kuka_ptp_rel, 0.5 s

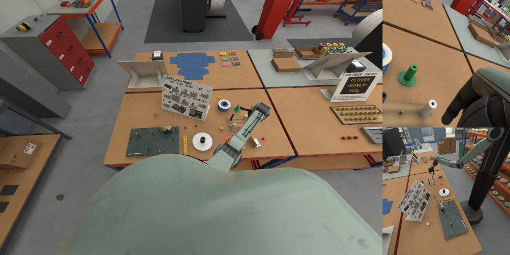R joints 68 36 61 6 -61 -10, 388 -660 158, -1 1 -100, 52 -86 -2, 13, tips 20 34 149, 20 79 150, 8 52 90, -13 48 80. Torso joints 840. Base. Head -26 59. Camera 90 -31 943, 45 -23 -86, -45 -89 0

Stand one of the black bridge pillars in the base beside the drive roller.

PTP_REL {A1 2.24, A2 6.60, A3 -17.88, A4 2.31, A5 10.91, A6 -3.43}
GRIP(13.2)
